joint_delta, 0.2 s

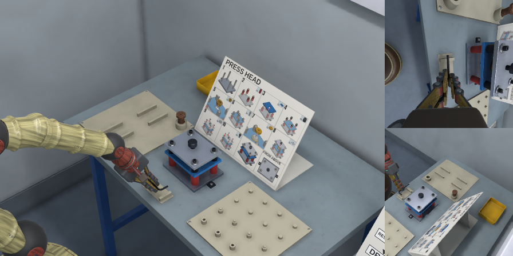R joints 10 -28 39 119 -4 20 -83, 477 -87 48, 47 -11 -88, 85 -21 48, 5. Torso joints 49. Base. Camera -514 -1050 1470, 59 47 -65, 62 -79 -1

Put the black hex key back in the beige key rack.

R508501514511520462460495 B500500500
